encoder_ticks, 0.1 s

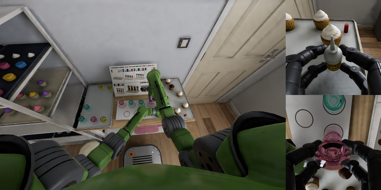R joints -11 -6 59 54 50 -136 62, 518 -123 140, 0 -3 -100, 100 -1 0, 30, tips 19 -25 145, 18 21 146, -18 18 146, -18 -20 146. L joints -37 -7 41 37 87 -52 9, 408 -260 52, 9 -90 -42, -100 -8 -4, 16, tips 19 15 146, 18 -17 146, -18 -18 146, -18 20 146. Torso joints 770. Base. Camera 104 -8 824, 54 -5 -84, -9 -100 0
1927,1983,2719,2660,2612,498,2750,30,19,-25,145,18,21,146,-18,18,146,-18,-20,146,1626,1973,2510,2474,3033,1461,2155,16,19,15,146,18,-17,146,-18,-18,146,-18,20,146,770,0,0,2048

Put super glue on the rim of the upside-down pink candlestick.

1927,1982,2721,2660,2613,497,2751,15,18,-12,141,22,0,138,-14,0,139,-16,-5,142,1625,1976,2504,2471,3036,1463,2149,13,19,14,145,17,-16,146,-21,-12,145,-19,14,145,770,0,0,2048
